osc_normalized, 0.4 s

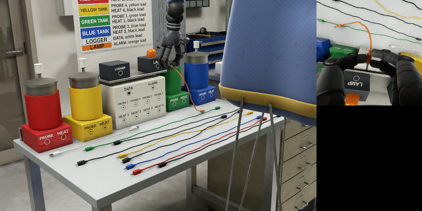R 749 -404 261, 15 -1 -99, 3 100 -1, 5, tips 0 -16 158, 15 12 160, -15 13 160. Base. Camera -270 896 575, 62 -73 -28, -77 -64 -3

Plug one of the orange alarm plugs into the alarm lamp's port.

[0.147, -0.133, -0.019, -0.015, 0.001, -0.041, 1.00, 0.000, 0.000, 0.000, 0.000, 0.000, 0.000, 0.000, 0.000, 0.000, 0.000, 0.000, 0.000]
